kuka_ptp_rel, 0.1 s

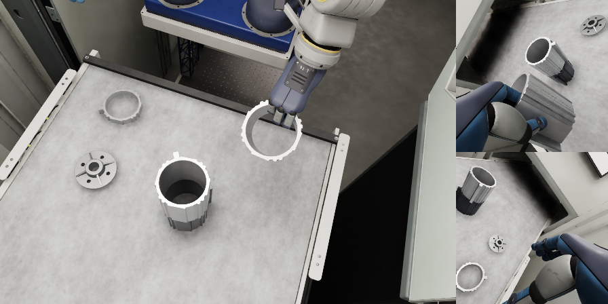R joints -1 -19 -5 123 1 40 -5, 542 -147 346, 0 0 -100, 100 0 0, 81, tips 13 -10 103, 18 89 104, 3 90 105, -11 90 102. L joints -10 9 -32 104 24 50 -47, 633 237 281, -21 5 -98, -95 23 21, 0, tips 15 -34 102, 17 -47 105, 4 -46 104, -11 -51 102. Torso joints 580. Camera 976 220 775, -42 -8 -90, -32 94 7

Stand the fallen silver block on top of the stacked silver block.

L: PTP_REL {A1 0.46, A2 -1.23, A3 1.02, A4 1.38, A5 4.45, A6 -2.85, A7 -3.79}
L: GRIP(0.0)
